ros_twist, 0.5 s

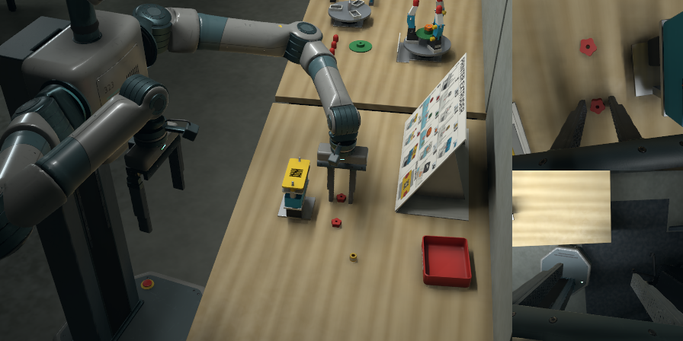R 396 -301 363, 0 0 -100, 0 -100 0, 128. L 612 230 12, 0 0 -100, -98 -19 0, 42. Base. Camera 1051 -1222 1333, -34 70 -63, 92 40 -5

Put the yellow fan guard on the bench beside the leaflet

right_twist: {linear: {x: 0.000, y: 0.000, z: 0.000}, angular: {x: 0.00, y: 0.00, z: 0.00}}
right_gripper: {position: 0.128}
left_twist: {linear: {x: 0.001, y: -0.001, z: 0.059}, angular: {x: 0.00, y: 0.00, z: 0.00}}
left_gripper: {position: 0.042}
cmd_vel: {linear: {x: 0.000, y: 0.000}, angular: {z: 0.000}}
